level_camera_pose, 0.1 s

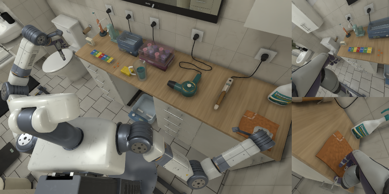R 485 887 216, 16 97 -21, 61 7 79, 17, tips 15 24 125, 15 69 126, 6 43 74, -10 40 66, -21 39 60. L -576 567 706, 0 100 0, 21 0 -98, 96, tips 15 12 123, 21 -106 124, 4 -106 125, -13 -107 122, -28 -104 102. Base. Camera 1756, -11 85 51, 99 13 0
R621722304516597479561507579017t500500500i500500500m500500500r500500500l500500500 L356642426500600500521500402096t500500500i500500500m500500500r500500500l500500500 B500500500

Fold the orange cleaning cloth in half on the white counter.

R621724303517596480560506580017l501500500
